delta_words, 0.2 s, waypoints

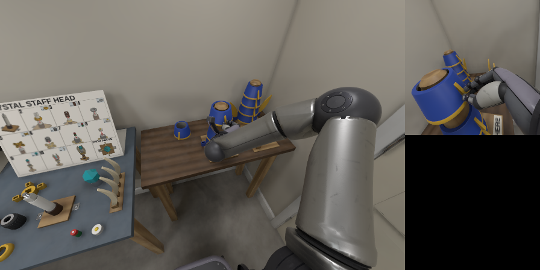R 100 419 470, -19 38 91, 98 -1 21, 1, tips 12 30 104, 20 44 106, 5 45 105, -9 36 47. Base. Head -15 46. Camera 628, 0 72 69, 100 0 0

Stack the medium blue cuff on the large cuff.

R right 2 down 6 close 1t507540474i493475485m499482488r500500500
